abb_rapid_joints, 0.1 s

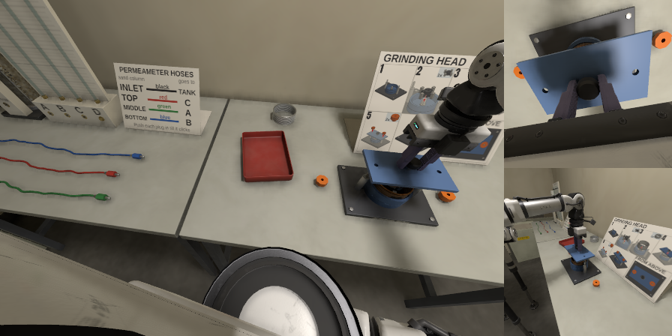R joints 89 110 -79 104 112 -95 10, 631 -253 138, 0 0 -100, 16 -99 0, 31. Torso joints 505. Base. Camera 242 22 490, 59 18 -78, 29 -96 0
MoveAbsJ [88.8,110.1,-78.8,104.3,112.2,-95.4,9.5], vmax, fine, tool0;
g_MoveTo 31.3;
Set_torso [504.8];
Set_base [0.0,0.0,0.0];

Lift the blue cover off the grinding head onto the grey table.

MoveAbsJ [89.2,109.9,-78.7,103.9,112.0,-95.7,8.7], vmax, fine, tool0;
g_MoveTo 0.0;
Set_base [-0.1,-0.1,0.0];
